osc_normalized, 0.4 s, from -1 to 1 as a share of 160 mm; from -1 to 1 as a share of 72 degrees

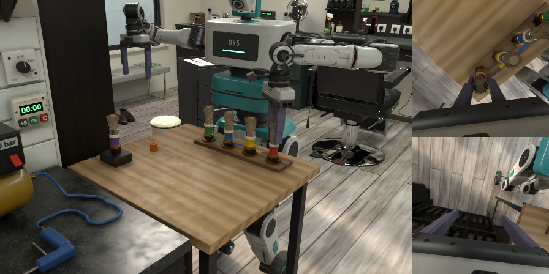R 256 -422 180, 0 0 -100, 0 100 0, 128. L 365 303 97, 0 0 -100, -61 -79 0, 38. Base. Camera 1379 803 542, -74 -56 -37, -61 80 0

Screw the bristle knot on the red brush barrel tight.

[0.000, 0.000, 0.000, 0.000, 0.000, 0.000, -1.00, 0.000, 0.003, 0.003, -0.005, -0.004, 0.011, 0.16, 0.000, 0.000, 0.000]
